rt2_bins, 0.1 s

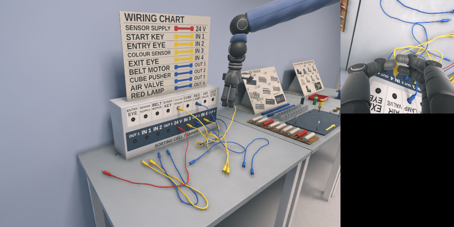R 641 -583 175, 4 1 -100, -13 99 1, 0, tips 0 -14 158, 15 5 160, -15 11 160. Base. Camera 294 329 493, 58 -74 -36, -79 -61 -1

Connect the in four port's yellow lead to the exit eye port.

0 137 124 129 128 128 108 255 128 128 128 128 128 128 128 128 128 128 128 128
